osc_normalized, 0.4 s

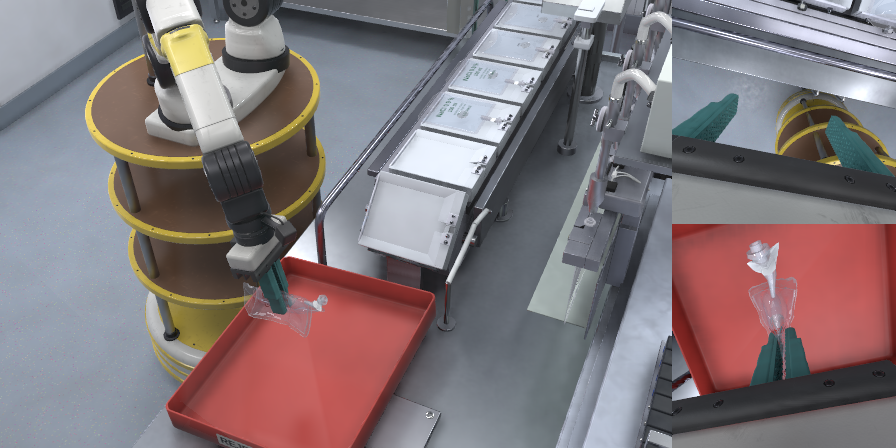R 574 -586 151, 20 0 -98, 0 -100 0, 7. L 448 342 308, 0 0 -100, 0 -100 0, 110. Camera 1103 -1305 1071, -38 66 -65, 89 46 -6

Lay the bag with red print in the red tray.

[-0.047, -0.446, -0.356, 0.004, -0.002, 0.000, 0.90, 0.000, -0.002, 0.001, 0.000, 0.000, 0.000, -1.00]
